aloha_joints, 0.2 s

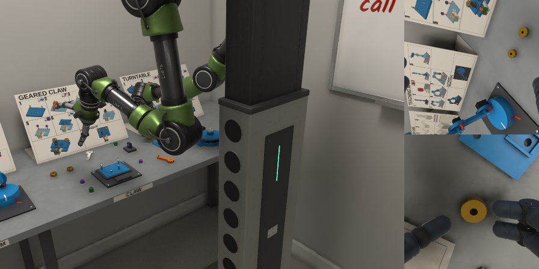R joints -22 28 51 -41 -70 -96, 623 -70 24, 0 0 -100, -64 77 0, 38, tips 0 -28 130, 12 27 131, -12 27 131. L joints 19 -16 133 1 -100 -4, 464 342 232, 80 21 -56, -54 -14 -83, 126, tips 0 75 145, 12 -74 147, -12 -74 147. Torso joints 686. Base. Camera -733 751 692, 70 -59 -39, -65 -76 -1
[0.332, -0.284, 2.316, 0.021, -1.751, -0.068, 1.00, 0.000, 0.075, 0.145, 0.012, -0.074, 0.147, -0.012, -0.074, 0.147, -0.392, 0.487, 0.882, -0.713, -1.222, -1.670, 0.30, 0.000, -0.028, 0.130, 0.012, 0.027, 0.131, -0.012, 0.027, 0.131, 0.686, 0.000, 0.000, 0.000]

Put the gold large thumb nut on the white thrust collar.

[0.332, -0.284, 2.316, 0.021, -1.751, -0.068, 1.00, 0.000, 0.075, 0.145, 0.012, -0.074, 0.147, -0.012, -0.074, 0.147, -0.392, 0.496, 0.844, -0.721, -1.200, -1.648, 0.30, 0.000, -0.028, 0.130, 0.012, 0.027, 0.130, -0.012, 0.027, 0.131, 0.686, 0.000, 0.000, 0.000]
